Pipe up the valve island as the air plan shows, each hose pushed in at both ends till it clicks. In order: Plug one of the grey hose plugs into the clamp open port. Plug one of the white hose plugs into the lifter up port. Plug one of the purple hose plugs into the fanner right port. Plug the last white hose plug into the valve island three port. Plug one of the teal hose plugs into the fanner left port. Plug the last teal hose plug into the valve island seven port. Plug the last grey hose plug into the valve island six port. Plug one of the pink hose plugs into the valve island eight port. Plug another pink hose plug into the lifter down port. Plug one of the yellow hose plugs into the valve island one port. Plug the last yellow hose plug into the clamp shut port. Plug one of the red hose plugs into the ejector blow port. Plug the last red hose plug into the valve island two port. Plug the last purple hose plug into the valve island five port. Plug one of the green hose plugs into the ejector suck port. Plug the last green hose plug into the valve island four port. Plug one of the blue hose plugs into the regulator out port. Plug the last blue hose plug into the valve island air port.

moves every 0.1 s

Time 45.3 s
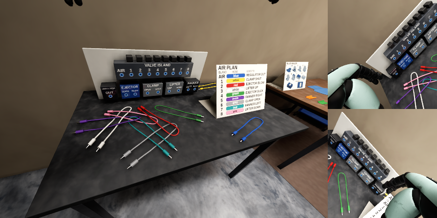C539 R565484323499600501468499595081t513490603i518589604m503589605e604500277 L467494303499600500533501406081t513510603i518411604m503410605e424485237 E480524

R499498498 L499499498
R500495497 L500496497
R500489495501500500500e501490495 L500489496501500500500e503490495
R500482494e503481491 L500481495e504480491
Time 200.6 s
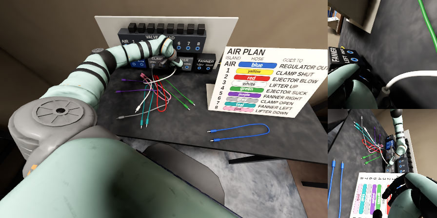C561 R601561269523594526428498569013t514522590i514558591m505536562e594488180 L514622393488589543403480514003t516474590i516453591m505462553e441565338 E530556

L500498500
L499498498
L499498497
hold
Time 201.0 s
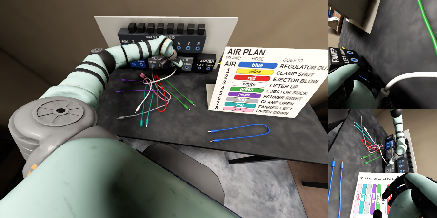C561 R601561269522594525428498569013t514522590i514558591m505536562e594488179 L514622392488589544403480514003t515473590i516453591m505462553e440565337 E530556

L500498497
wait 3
L500497498t500495498i501505498
Lt501500500i500501500
Lt500501500i500499500
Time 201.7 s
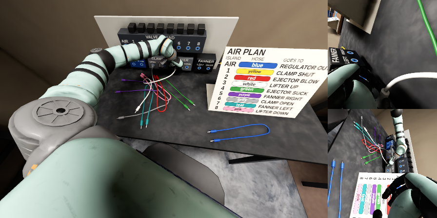C561 R601561269523594526428498569013t514522590i514558591m505536562e594488179 L514622392488589543403480514005t515474591i515452592m505462553e439564337 E530556

Lt500502499i500499499
Lt500502500i500498499
Lt500503500i500498499
Lt499507501i499491500m500501504
Lt500505500i499492500m500500505
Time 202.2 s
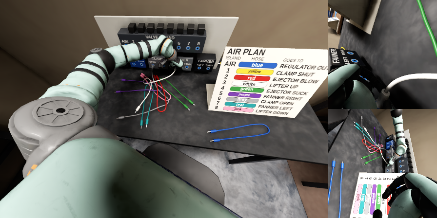C561 R601561269523594526428498569013t514522590i514558591m505536562e594488179 L514622392488589543403480514011t514479591i515448591m505462553e440564337 E530556

Lt500501499m500500505
L499497499t500498499m500500505
L499491497t500498500m500501504
L498484493m500501503
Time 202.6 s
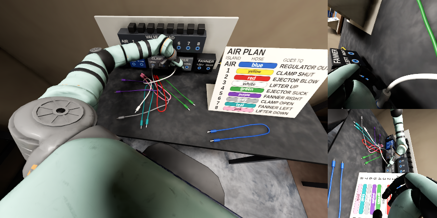C561 R601561269522594526428498569013t514522590i514558591m505536562e594488179 L514620391488589544403480514015t514480590i514442591m505463560e439564337 E530556

L494478488m500500502
L490476484
L484478484m500500501
L478483485499499500500
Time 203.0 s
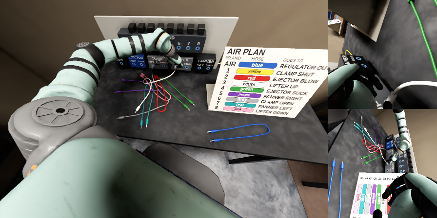C561 R601561269522594526428498569013t514522590i514558591m505536562e594488179 L510611386488589544403480514014t514479591i514442591m505463562e431558336 E530556

L474491488499493500500
L471497492500487499500
L469500495500486499500
L468501496499487499500e477491490
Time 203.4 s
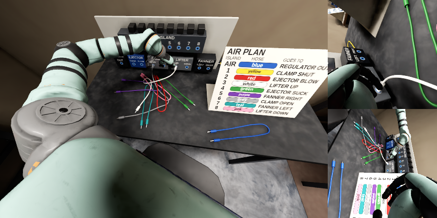C561 R601561269522594526428498569013t514522590i514558591m505536562e594488179 L497609382482589542402481498014t514479591i514442591m505464562e419555332 E530556

L468501497499488499500
L468501498500488499500
L468501500500487499500
L469502501500487499500
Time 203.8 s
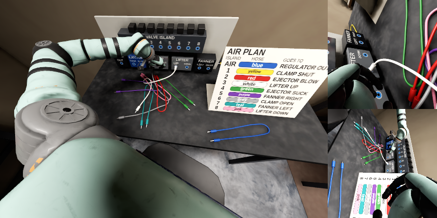C561 R601561269522594526428498569013t514522590i514558591m505536562e594488179 L483611381476590537404483479014t514479591i514442591m505464562e409551327 E530556

L469503502500487499500
L469505503499486499500
L471507505499486499500
L472510506500487498500
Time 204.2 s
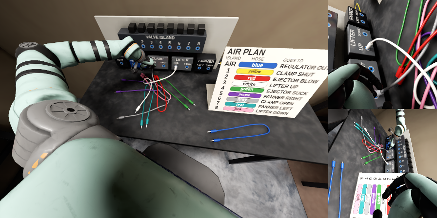C561 R601561269522594526428498569013t514522590i514558591m505536562e594488179 L469613383471591531410485459014t514479591i514442591m505464562e403550322 E530556

L475511505500488498500
L479510505500490499500
L484508504500492499500
L489505502499494499500
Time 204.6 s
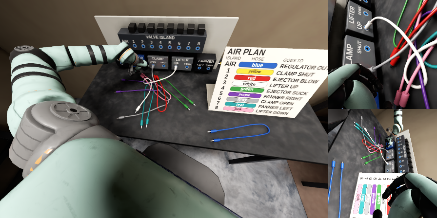C561 R601561269523594526428498569013t514522590i514558591m505536562e594488179 L460619385469592526417487446014t514479591i514442591m505464562e400550319 E530556

L494502501500497500500e499506499
hold
L500498499
hold
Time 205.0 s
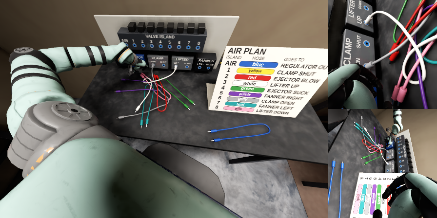C561 R601561269523594525428498569013t514522590i514558591m505536562e594488179 L458619386468592524419487443014t514479591i514442591m505464562e400551319 E530556

hold
hold
L489487495502500499500e491493491
L478475491504500498500e481483481
L474472489504500498500e480475478
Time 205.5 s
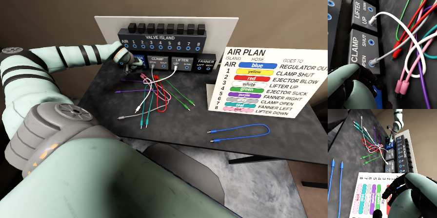C561 R601561269523594526428498569013t514522590i514558591m505536562e594488179 L455616385469591527419489443014t514479591i514442591m505464562e395548314 E530556

L476475490503500498500e485475480
L486483494502500499500e492484488
L497495498
L500497501500500500500
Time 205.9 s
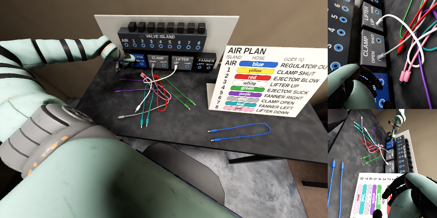C561 R601561269523594526428498569013t514522590i514558591m505536562e594488179 L447607382471591531418493443014t514479591i514442591m505464562e391540309 E530556

hold
hold
hold
L500498498
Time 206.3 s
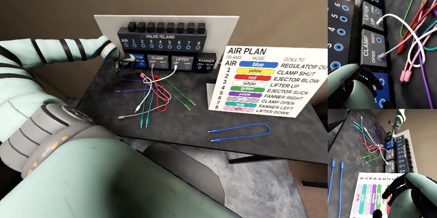C561 R601561269523594526428498569013t514522590i514558591m505536562e594488179 L447607382471591530418493443014t514479591i514442591m505464562e391540309 E530556

L501498498
L501498498
hold
hold
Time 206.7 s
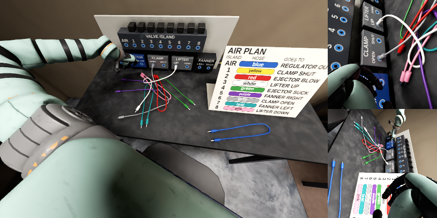C561 R601561269523594526428498569013t514522590i514558591m505536562e594488179 L447607381471591530418493443014t514479591i514442591m505464562e391539309 E530556

hold
hold
L504499497500502498500
L511500494499504495500
L518499491498506492500
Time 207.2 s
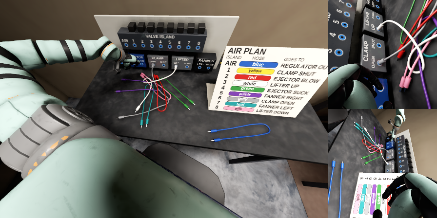C561 R601561269523594526428498569013t514522590i514558591m505536562e594488179 L451607380477593530416497447014t514479591i514442591m505464562e391540308 E530556

L525498488499509488500
L531496486499510484500
L536491485500510480500
L538485485502510477500
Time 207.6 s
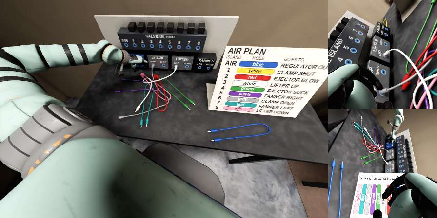C561 R601561269523594526428498569013t514522590i514558591m505536562e594488179 L466605374507595532411520460014t514479591i514442591m505464562e390543308 E530556

L537479488504507474500e498509498
Re502497501 L533473492506503472500e498509498
L527469498508498471500e497512497
L517468505509491472500e497516496
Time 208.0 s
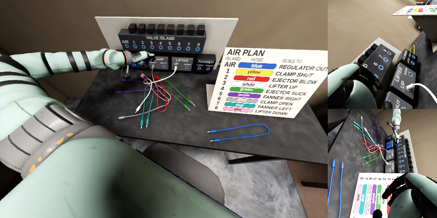C561 R601562270522594526428498569013t514522590i514558591m505536562e595488180 L480594374544580541427558465014t514479591i514442591m505464562e389548307 E530556

L505468511508484474500e496516494
L491474518507477478500e496516494
L477483521505472484500e496515493
L465495521502468490500e496515492
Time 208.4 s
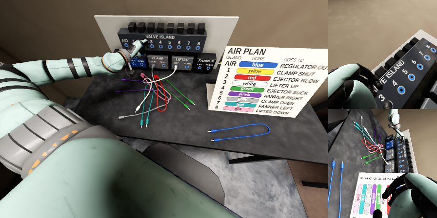C561 R601561269523594526428498569013t514522590i514558591m505536562e594488179 L474583382545562564462578450014t514479591i514442591m505464562e387552304 E530556

L456508516497465497500e496513492
L451521508491465504500e496513492
L449531498486467510500e496512492
L450537488481470514500e497511492
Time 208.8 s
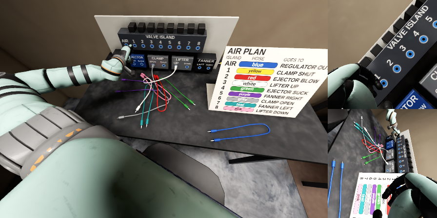C561 R601561269523594526428498569013t514522590i514558591m505536562e594488179 L451595385505575566488566426014t514479591i514442591m505464562e385557300 E530556

L454539478478475516500e497510492
L459536470476481518500e497509492
L465533465474486518500e498509493
L472527464475490517500e498507494
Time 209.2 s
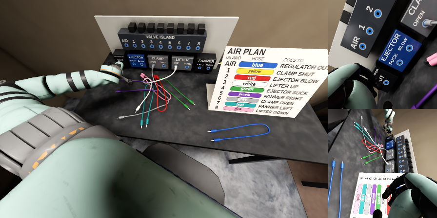C561 R601561269523594526428498569013t514522590i514558591m505536562e594488180 L434611371471590533497533406014t514479591i514442591m505464562e384561296 E530556

L477521466477494515500e499506495
L482516469480496512500e499505496
L487511474483498510500e499503497
L491507481487499507500e500503498
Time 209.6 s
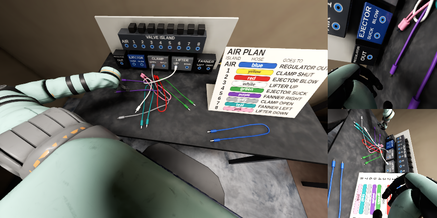C561 R601562270523594526428498569013t514522590i514558591m505536562e595488180 L426619358455589506497505400014t514479591i514442591m505464562e383563294 E530556

L495503488493499504500e500502499
L498500494497500502500e500501500
hold
hold
hold
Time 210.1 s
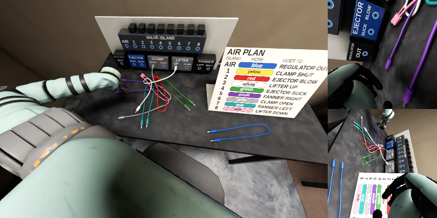C561 R601562270523594526428498569013t514522590i514558591m505536562e595488180 L425620356452588502498501400014t514479591i514442591m505464562e383563294 E530556

hold
hold
L500499500
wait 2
L500502499
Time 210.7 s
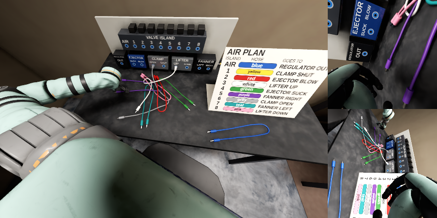C561 R601562270523594526428498569013t514522590i514558591m505536562e595488180 L425620356452588502498501400014t514479591i514442591m505464562e383564294 E530556

L500508499500499500500
L501513500
L501516500500499500500
L500518499
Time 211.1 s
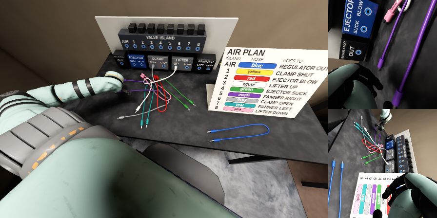C561 R601562270523594526428498569013t514522590i514558591m505536562e595488180 L425627357452588501499500400014t514479591i514442591m505464562e385569294 E530556

L501517498
L500512499
L500507499
hold
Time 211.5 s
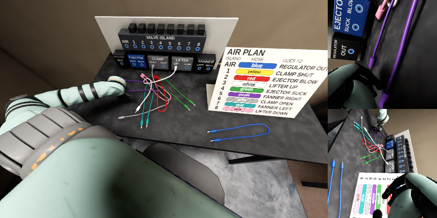C561 R601562270523594526428498569013t514522590i514558591m505536562e595488180 L426633357452588501499500400014t514479591i514442591m505464562e386573293 E530556

L500499499
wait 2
L500499499
hold
L500499499
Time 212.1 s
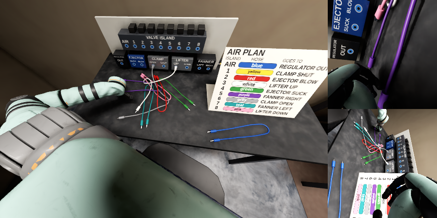C561 R601562270523594526428498569013t514522590i514558591m505536562e595488180 L426633357452588501499500400014t514479591i514442591m505464562e386574293 E530556

L500499499
L500499499
L500500499
hold
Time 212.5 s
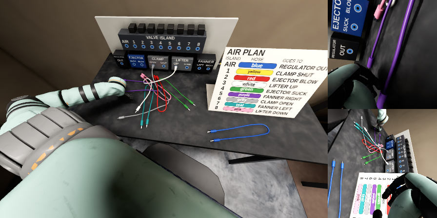C561 R601562270523594526428498569013t514522590i514558591m505536562e595488180 L426633357452588501499500400014t514479591i514442591m505464562e386574293 E530556

L500499499
L500500499
hold
L500498499
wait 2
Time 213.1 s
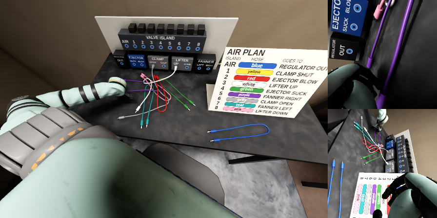C561 R601562270523594526428498569013t514522590i514558591m505536562e595488180 L426634357452588501499500400014t514479590i514442591m505464562e386574293 E530556

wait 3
Lt500498500i500501500
Lt500495500i500505500
hold
Lt501496500i501505500
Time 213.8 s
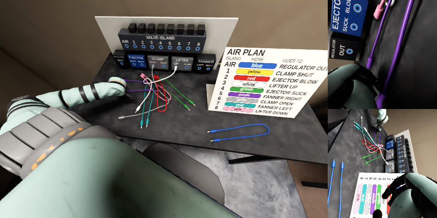C561 R601562270523594526428498569013t514522590i514558591m505536562e595488180 L426634357452588501499500400008t514475591i515446591m505464562e386574293 E530556

Li501505500
Li500505500
Lt500498500i500505500
Lt500501499i500501499
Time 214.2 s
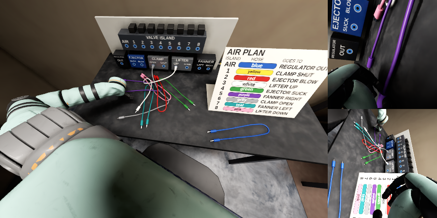C561 R601562270523594526428498569013t514522590i514558591m505536562e595488180 L426633357452588501499500400004t515474591i515450592m505464562e386574293 E530556

Lt500494496i501506496m500500498
Lt501488493i502511493m500500497
hold
Lt501495498i501506497m500500497
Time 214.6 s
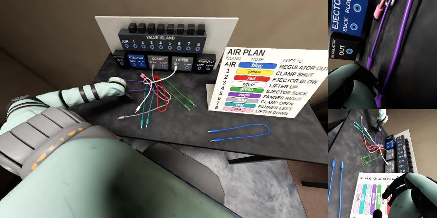C561 R601562270523594526428498569013t514522590i514558591m505536562e595488180 L426634357452588501499500400002t514472589i515451590m505464560e386574293 E530556

Lt501497499i501504498
Lm500500497
Lt501494498i501506498
hold
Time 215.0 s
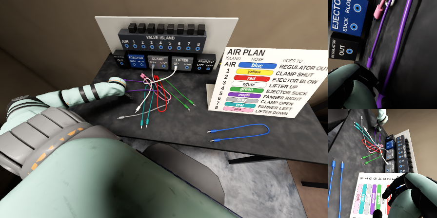C561 R601562270523594526428498569013t514522590i514558591m505536562e595488180 L426634357452588501499500400003t515473589i516451591m505463556e386574293 E530556

Lt501493498i501507498m500500498
hold
hold
Li501507496m500499498
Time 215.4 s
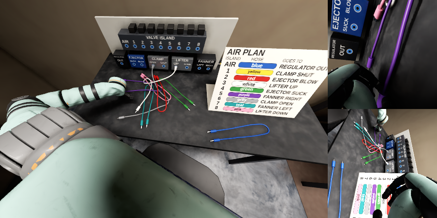C561 R601562270523594526428498569013t514522590i514558591m505536562e595488180 L426633357452588501499500400003t515473590i515452592m505463555e386574293 E530556

hold
hold
L499499499
L499500498
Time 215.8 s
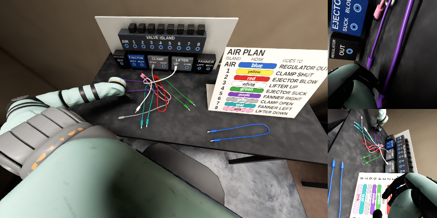C561 R601562270523594526428498569013t514522590i514558591m505536562e595488180 L425634357452588501499501400003t515473590i515452591m505462553e386574293 E530556

hold
L500501499500499499500t500492497i501508496
Lt501490496i502509495
L500501499500500500500t501488495i502511494
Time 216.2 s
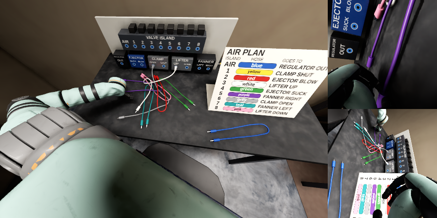C561 R601562270523594526428498569013t514522590i514558591m505536562e595488180 L425634357453588501500501400003t515473590i516452591m505462553e386574293 E530556

Lt502487494i503512493
L500501499t502485493i502513492
Lt502484492i501514491
hold
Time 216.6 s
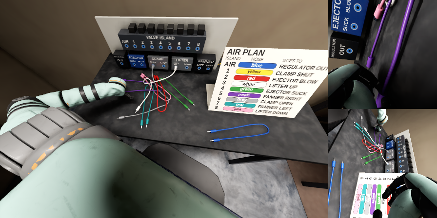C561 R601562270522594526428498569013t514522590i514558591m505536562e595488180 L425634357452588501500501400002t515472590i516452590m505462553e386575293 E530556

hold
hold
hold
hold
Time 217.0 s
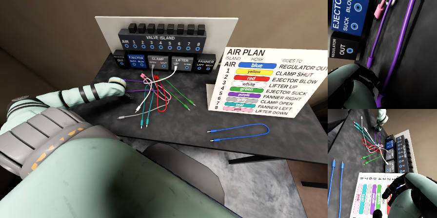C561 R601562270523594526428498569013t514522590i514558591m505536562e595488180 L425634357452588501500501400002t514472590i517452590m505462553e386574293 E530556

hold
hold
hold
hold
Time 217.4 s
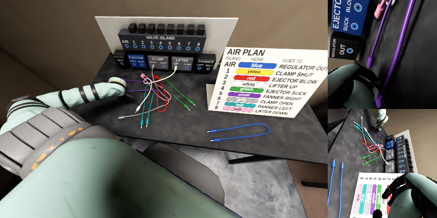C561 R601562270523594526428498569013t514522590i514558591m505536562e595488180 L425634357452588501500501400002t514472590i517452590m505462553e386574293 E530556

hold
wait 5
L500499500500500500500
hold
hold
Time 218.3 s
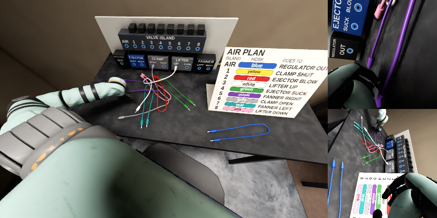C561 R601562270523594526428498569013t514522590i514558591m505536562e595488180 L425634357453588501500501400002t514472590i517452590m505462553e386574293 E530556

Lt504485492i502514492
hold
hold
L500498499
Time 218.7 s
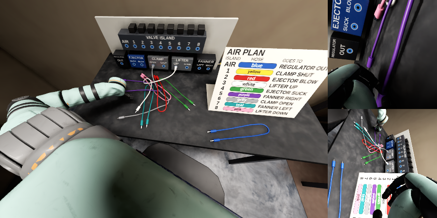C561 R601562270523594526428498569013t514522590i514558591m505536562e595488180 L425634357452588501500501400002t516472589i515452591m505462553e386574293 E530556

hold
hold
L500500499502500500500t501492496i502508496
L500501498504500500500t499500500i500501500
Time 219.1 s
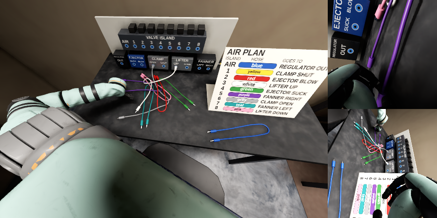C561 R601562270523594526428498569013t514522590i514558591m505536562e595488180 L426634357452588503500503400002t516472589i516452591m505462553e386575293 E530556

L500501498504500500500t500501500i500499500
L500501498504500500500t500501500i499499500
L499501499505500500500t501502500i500498500
L499501499504500500500t501503501i500498500
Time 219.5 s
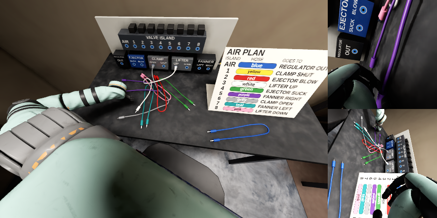C561 R601562270523594526428498569013t514522590i514558591m505536562e595488180 L426634357453588509500510400005t515474589i515449591m505462553e386576291 E530556

L500501499502500500500t501504501i499497500
Lt501505501
Lt502505502
Lt502505502
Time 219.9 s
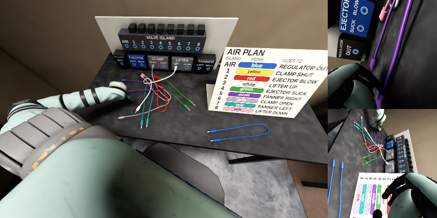C561 R601562270523594526428498569013t514522590i514558591m505536562e595488180 L426634357453588510500511401008t514476588i515447591m505462553e386576290 E530556

Lt500502503i500502500m500501509
Lt500499502i500504500
Lt500498502i500504500
Lt501498501i501505500
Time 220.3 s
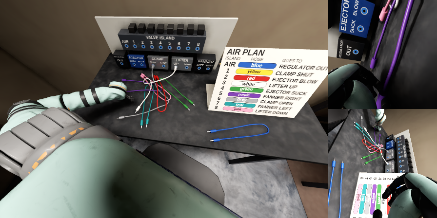C561 R601562270522594526428498569013t514522590i514558591m505536562e594488180 L426634357453588510500511401005t514474589i515450592m505464562e385576291 E530556

L498501499t501499501i500501500
Lt501496499i501505497m500500499
Lt502490496i502510494m500500497
Lt502486493i503515490
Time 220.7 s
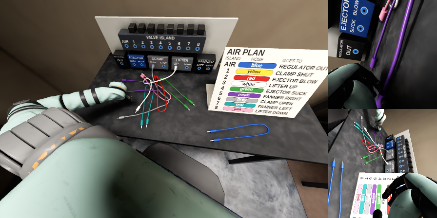C561 R601562270522594526428498569013t514522590i514558591m505536562e594488180 L426634357453588510500511401002t514473589i516452591m505464560e385576290 E530556

Li503513492m500500497
Lt503485493i503514491m500500497
Li503514492
Lm500500497
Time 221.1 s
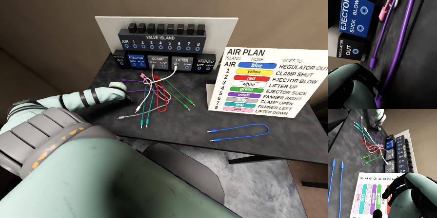C561 R601562270523594526428498569013t514522590i514558591m505536562e595488180 L426634357453588510500511401001t514472588i515452591m505463557e386576290 E530556

Lt503486494
hold
Lm500500498
hold
hold
Lm500499499
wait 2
L499499500
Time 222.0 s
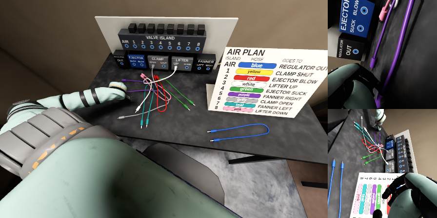C561 R601562270523594526428498569013t514522590i514558591m505536562e595488180 L426634357453588510500511401002t514472589i515452591m505463553e385576290 E530556

L498498500
L498497499t503487494i503513493
L498496499500500501500t502492497i502509496m500499499
L498495499499500501500t501494498i501506497
